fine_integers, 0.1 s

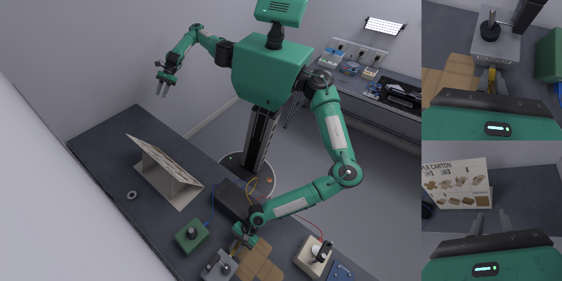R 378 -476 1184, 70 5 -71, 6 -100 0, 36. L 748 278 891, 65 -6 -76, -10 -100 0, 15. Base. Camera 984 317 1879, -53 -38 -75, -59 81 1
37803,-47608,118409,-28789,-876,-11877,3590,74837,27818,89120,29091,-1396,10786,1488,0,0,0

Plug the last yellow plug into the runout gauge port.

37764,-47629,118403,-28787,-873,-11867,3590,75648,27735,89085,29085,-1388,10812,0,4,-2,0
